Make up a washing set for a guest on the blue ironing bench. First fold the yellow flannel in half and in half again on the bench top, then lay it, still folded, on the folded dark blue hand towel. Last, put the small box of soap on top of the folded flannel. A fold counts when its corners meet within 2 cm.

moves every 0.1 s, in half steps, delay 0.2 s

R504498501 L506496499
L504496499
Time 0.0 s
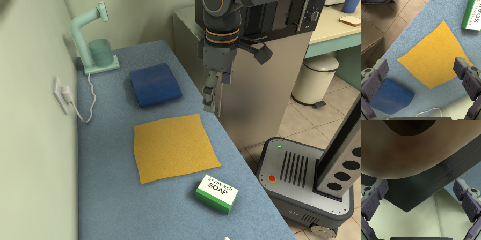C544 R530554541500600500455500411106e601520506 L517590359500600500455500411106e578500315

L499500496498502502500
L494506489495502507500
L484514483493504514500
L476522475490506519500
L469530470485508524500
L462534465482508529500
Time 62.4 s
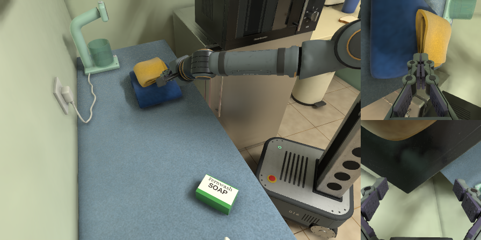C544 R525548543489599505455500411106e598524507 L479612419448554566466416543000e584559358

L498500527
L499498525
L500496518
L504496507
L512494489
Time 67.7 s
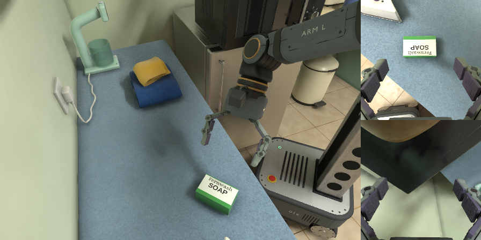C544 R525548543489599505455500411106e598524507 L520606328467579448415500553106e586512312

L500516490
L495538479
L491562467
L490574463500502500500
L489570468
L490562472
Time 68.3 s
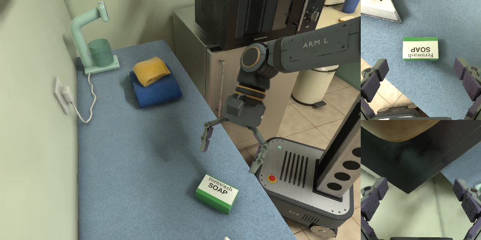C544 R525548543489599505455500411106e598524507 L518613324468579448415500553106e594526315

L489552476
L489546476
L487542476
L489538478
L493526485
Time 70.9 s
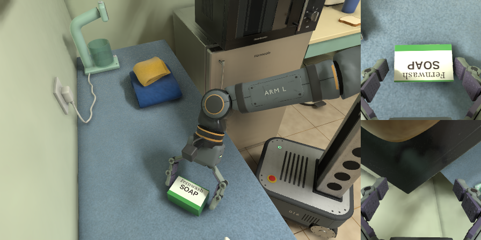C544 R525548543490599505455500411106e598524507 L497629315467579447415500553106e588548335

L502496502
hold
hold
hold
hold
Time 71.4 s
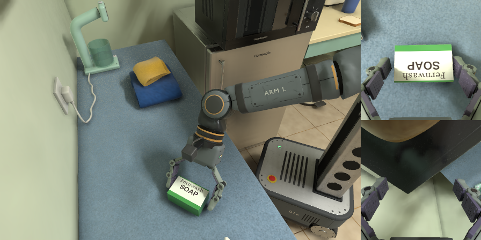C544 R525548543490599505455500411106e598524507 L497629315467579447415500553088e588548335

hold
hold
hold
hold
L502474500
L501448504
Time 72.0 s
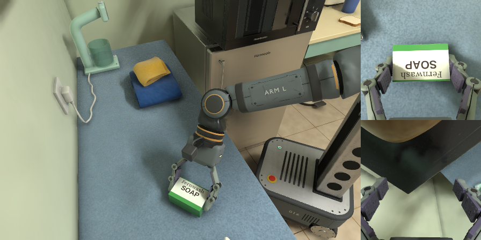C544 R525548543489599505455500411106e598524507 L497629315467579447415500553082e588548335

L495422526500502500500
L487412552500506500500
L478418585500510500500
L471428609500514500500
L466438626500516500500
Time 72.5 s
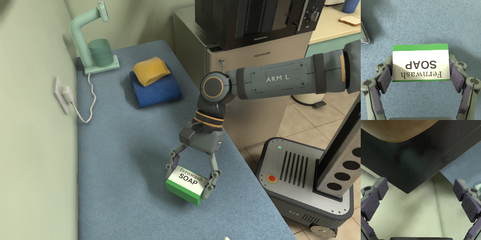C544 R525547543489599505455500411106e598524507 L495617321466579448416500555082e588543330

L462442633500516500500
L462444633500516500500
L462444633500516500500
L464446633500516502500
L464450635500516502500
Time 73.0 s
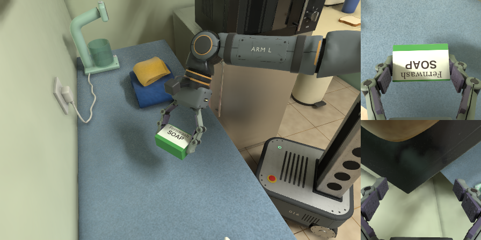C544 R525548543490599505455500411106e598524507 L488606347461579452423500563082e585551342

L463458637500516502500
L459466638500516500500
L457478641500516500500
L455486641500516500500
L455492641500516502500
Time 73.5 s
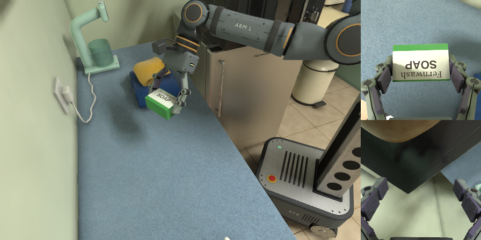C544 R525548543489599505455500411106e598524507 L480599373456579457430500571082e580559365

L455496641500516502500
L455500641500516502500
L455500641500516502500
L455502641500516502500
L457502639502516502500
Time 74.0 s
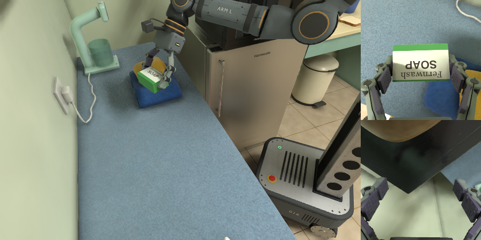C544 R525548544489599505455500411106e598524507 L471598401452579461437501578082e573556389

L461504629502516502500
L466506614502514502500
L475518590
L483530563502506502500
L496536538
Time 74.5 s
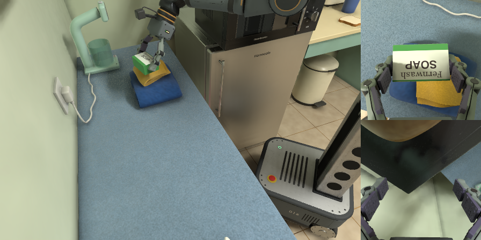C544 R525548544489599505455500411106e598525507 L463600426449578465445501583082e564545407

L504532520502502500500
L510528510
L512522508
L514520507
L516518507
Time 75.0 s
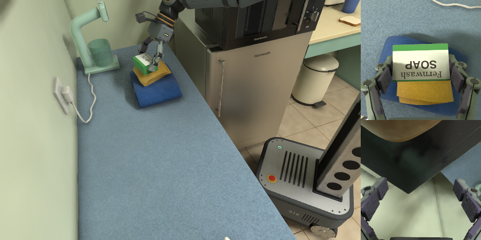C544 R525548544489599505455500411106e598525507 L462606432448579467446500584082e560538411

L513514503
L509506502
hold
hold
hold
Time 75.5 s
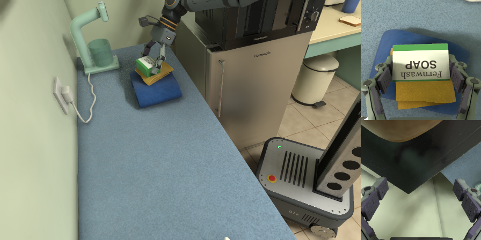C544 R525548544489599505455500411106e598525507 L463609433448579467446500584082e559537412

hold
L505496497500500500524
hold
hold
L505496497
hold
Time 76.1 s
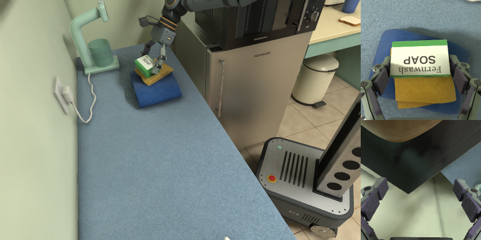C544 R525548544489599505455500411106e598525507 L463609433448579467446500584098e559537412

hold
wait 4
L505482497
L503460497
L509440496500502502500
L518430496500504502500
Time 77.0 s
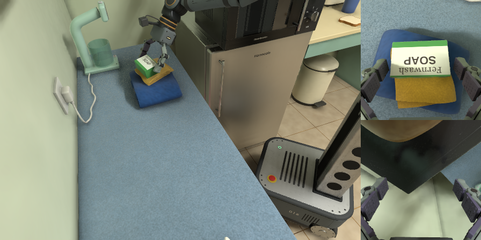C544 R525548544489599505455500411106e598525507 L463608433448579466446500584106e560538412

L536440494498512502500
L550458493499524506500
L565480490498536509500
L577492487496544511500
L585498485496548511500
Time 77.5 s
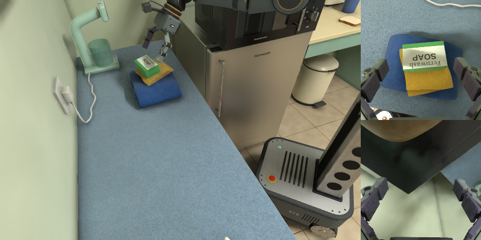C544 R525548544490599505455500411106e598524507 L470598432443578473456499590106e574551407

L591500484496550511500
L591500484497550513500
L591500486497550513500
L592500488497550513500
L592502488497548513500
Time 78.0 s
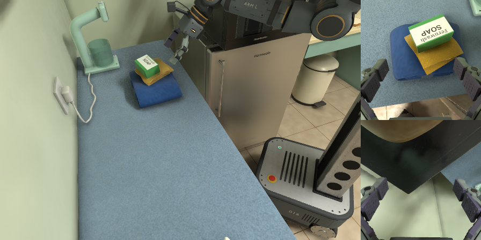C544 R525548544490599505455500411106e598524507 L486598430431572493488498599106e598564397

L583500488498544511500
L572500490498538511500
L552500493499528506500
L530500495499518504500
hold
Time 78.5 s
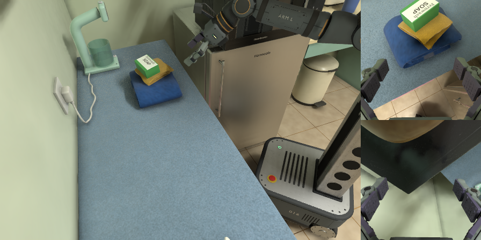C544 R525547544489599505455500411106e598524507 L502598427427567512516500599106e617566386

L506500499
hold
hold
hold
hold
hold
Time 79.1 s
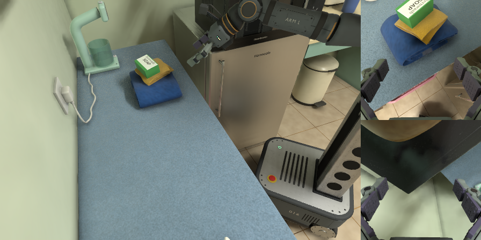C544 R525548544489599505455500411106e598524507 L503598427427567514520501598106e619566385

L500500498
hold
hold
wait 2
L491510514501504504460
L480522529502508508460
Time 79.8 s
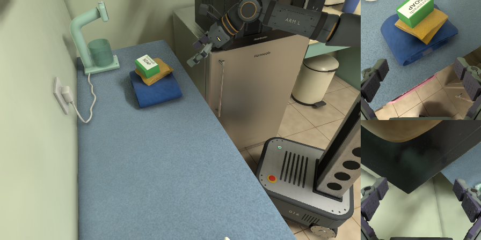C544 R525548544489599505455500411106e598524507 L503599427427567514520500598106e619566384

L471536543505512511460
L466540550505512513460
L465542553505514513460
L465542553503514514460
L467540546503514512460
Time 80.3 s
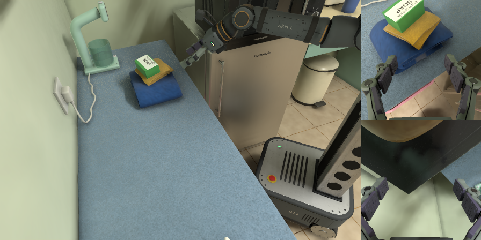C544 R525548544489599505455500411106e598524507 L497605435424561520526500597066e614566387

L469536536505512511460
L474532520504508507460
L477528505503504503470
L480522492500502502500
L483516487
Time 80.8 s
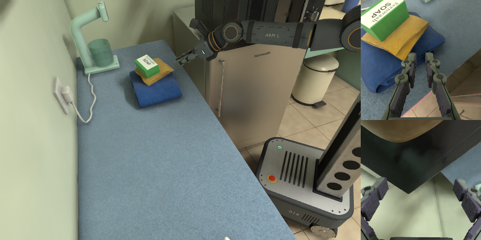C544 R525548544489599505455500411106e598524507 L491613442422556527533500595001e607566389

L484508485
L487504487
L487500487
L487500487
L487498487
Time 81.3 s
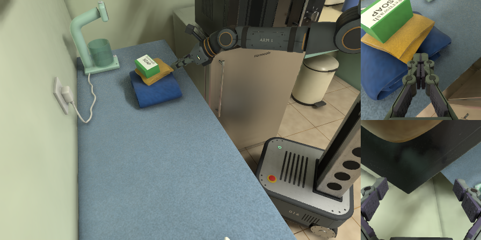C544 R525548544489599505455500411106e598524507 L488615439422556527533500594000e604566387

L489498488
L492496492
L499496496
L509496504
L521494514
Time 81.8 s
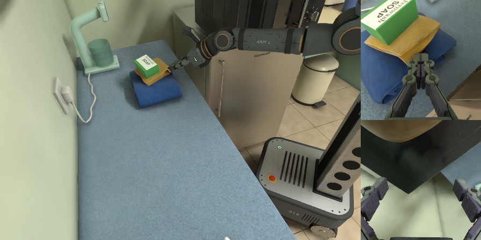C544 R525548544489599505455500411106e598524507 L485615437422556527533501594000e602566386

L529488522
L532480526
L529470522
L527462519
L517468511
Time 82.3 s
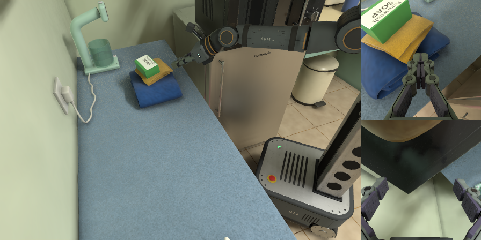C544 R525548544489599505455500411106e598524507 L490613441422556527533501594000e606566389

L510480506
hold
hold
hold
L515486482499496496540
L530472461498494492540
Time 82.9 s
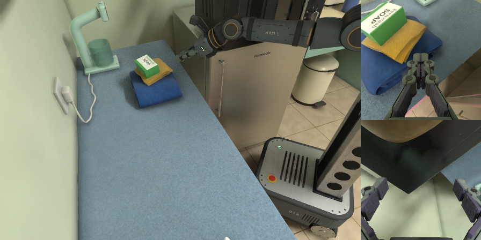C544 R525548544489599505455500411106e598524507 L492609443422556527533501594000e609566390

L548458438497488486540
L555448424496486482540
L553450425494486483540
L545456437495488485540
L532472458497492488540
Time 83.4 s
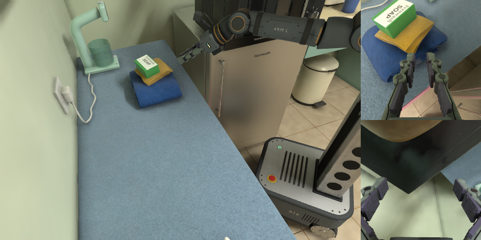C544 R525548544489599505455500411106e598524507 L499603434424562522528500596033e616566385

L518484478499494494540
L508494490500498498537
hold
hold
hold
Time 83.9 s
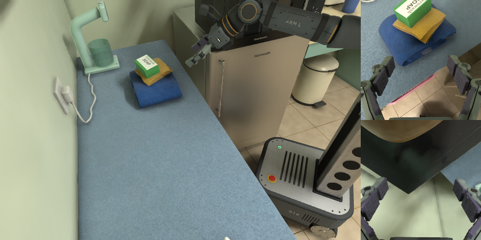C544 R525548544489599505455500411106e598524507 L503599427427567517523500597103e619566382

hold
hold
hold
hold
hold
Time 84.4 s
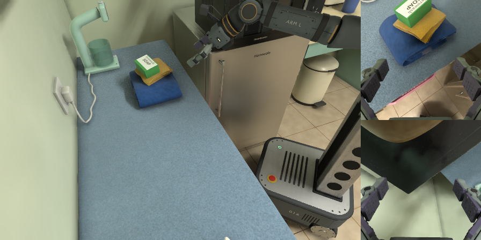C544 R525548544489599505455500411106e598524507 L504599427427566517523500597106e619566382

hold
hold
hold
hold
hold
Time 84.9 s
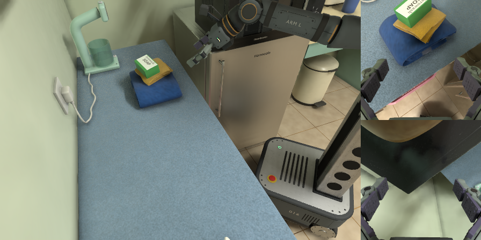C544 R525548544489599505455500411106e598524507 L503599427427566517523500597106e619566382

done
